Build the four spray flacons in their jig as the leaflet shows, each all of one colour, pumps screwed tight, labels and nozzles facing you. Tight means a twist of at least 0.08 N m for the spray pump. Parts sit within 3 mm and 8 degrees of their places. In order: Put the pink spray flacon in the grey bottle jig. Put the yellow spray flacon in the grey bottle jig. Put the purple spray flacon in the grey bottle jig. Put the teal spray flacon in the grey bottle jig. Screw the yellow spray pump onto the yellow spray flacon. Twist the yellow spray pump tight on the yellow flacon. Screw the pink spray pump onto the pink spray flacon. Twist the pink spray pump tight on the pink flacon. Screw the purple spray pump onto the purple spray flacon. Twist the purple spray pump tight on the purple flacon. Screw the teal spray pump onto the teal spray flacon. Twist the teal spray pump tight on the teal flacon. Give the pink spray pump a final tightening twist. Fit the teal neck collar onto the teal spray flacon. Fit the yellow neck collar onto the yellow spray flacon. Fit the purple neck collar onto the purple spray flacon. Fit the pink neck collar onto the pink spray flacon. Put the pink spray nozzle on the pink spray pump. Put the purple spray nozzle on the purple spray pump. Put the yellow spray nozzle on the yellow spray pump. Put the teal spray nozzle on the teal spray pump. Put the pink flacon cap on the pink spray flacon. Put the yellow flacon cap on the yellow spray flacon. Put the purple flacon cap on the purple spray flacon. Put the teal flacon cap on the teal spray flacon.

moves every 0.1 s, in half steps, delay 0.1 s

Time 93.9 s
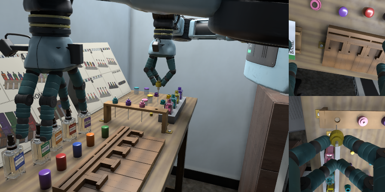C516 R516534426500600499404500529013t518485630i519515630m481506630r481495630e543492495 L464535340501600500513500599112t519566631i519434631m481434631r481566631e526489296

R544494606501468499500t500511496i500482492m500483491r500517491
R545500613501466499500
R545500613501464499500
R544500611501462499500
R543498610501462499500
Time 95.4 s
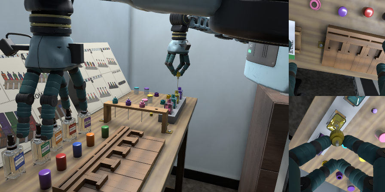C516 R536536480500600500405500470012t518486630i519514630m481506630r481495630e600488522 L464535340501600500513500599112t519566631i519434631m481434631r481566631e526489296

hold
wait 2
R500500503
R500502506
R502508507
R502516507
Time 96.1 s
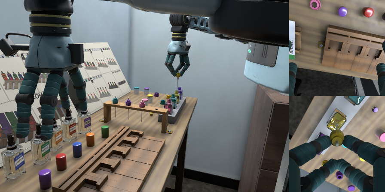C516 R536536480501600500405501470012t518486630i519514630m481506630r481495630e600488522 L464535340501600500513500599112t519566631i519434631m481434631r481566631e526489296

R502522504
R501528501
R503530500
R503534500
R503534500
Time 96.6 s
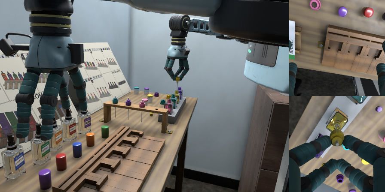C516 R536542481501600500405501470012t518486630i519514630m481506630r481495630e601488522 L464535340501600500513500599112t519566631i519434631m481434631r481566631e526489296

R503534500
R503530500
R504524498
hold
hold
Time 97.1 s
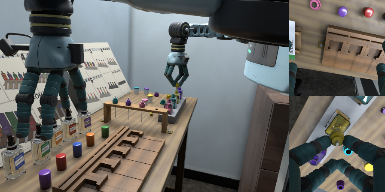C516 R537548481501600500405501470012t518486630i519514630m481506630r481495630e601489522 L464535340501600500513500599112t519566631i519434631m481434631r481566631e526489296

R501502499
hold
hold
hold
R501502499
R501506499
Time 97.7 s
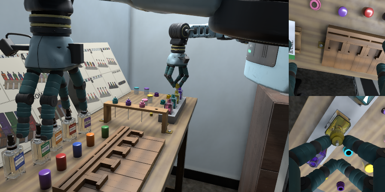C516 R537549481500600500405501470012t518486630i519514630m481506630r481495630e601489522 L464535340501600500513500599112t519566631i519434631m481434631r481566631e526489296

R501508499
R501508499
R501508499
R501510499
R503510500
